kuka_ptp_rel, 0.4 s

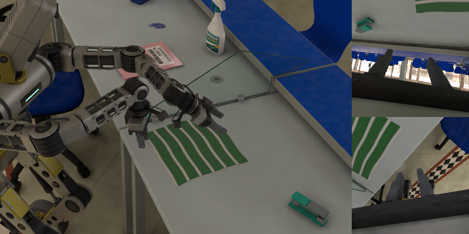R joints 105 5 -86 65 -81 95 -130, 509 21 212, 8 7 -99, 18 -98 -5, 28. L joints 93 22 -86 63 41 -77 70, 708 223 202, 70 38 -61, -45 89 4, 70. Torso joints 270. Camera 1048 -1122 1346, -27 72 -63, 92 38 4

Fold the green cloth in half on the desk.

R: PTP_REL {A1 -0.29, A2 -5.40, A3 1.33, A4 -13.21, A5 -3.50, A6 -6.10, A7 -20.61}
L: PTP_REL {A1 -0.09, A2 -0.19, A3 -0.01, A4 -0.26, A5 -0.04, A6 0.05, A7 -0.02}
L: GRIP(24.2)
